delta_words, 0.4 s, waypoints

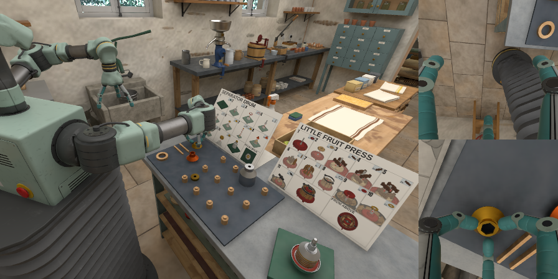R -43 666 962, 0 100 0, -72 0 -70, 34, tips 0 -25 133, 21 13 132, -21 13 132. L -432 425 951, 0 100 0, 96 0 -28, 142, tips 0 82 147, 71 -41 147, -71 -41 147. Base. Camera 1550, 2 55 83, 100 -4 0

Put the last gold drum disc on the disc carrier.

R down 1 tipaway 0 close 9t500508500i493496500m506496500 L right 0 tipaway 0 B500500500
